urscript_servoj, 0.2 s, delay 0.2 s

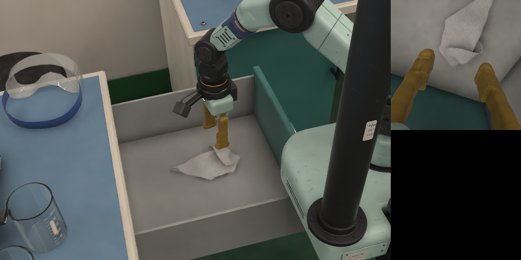R joints -46 44 93 1 42 -54, 291 243 120, 0 2 -100, 99 15 0, 52. Torso joints 580. Camera -449 408 889, 70 -11 -71, -23 -97 -7
servoj([-0.7993, 0.7701, 1.6294, 0.0250, 0.7296, -0.9446])
rq_move(121)
set_torso([0.580])

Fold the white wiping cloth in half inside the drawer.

servoj([-0.8454, 0.9489, 1.4387, 0.0218, 0.7445, -0.8823])
rq_move(185)
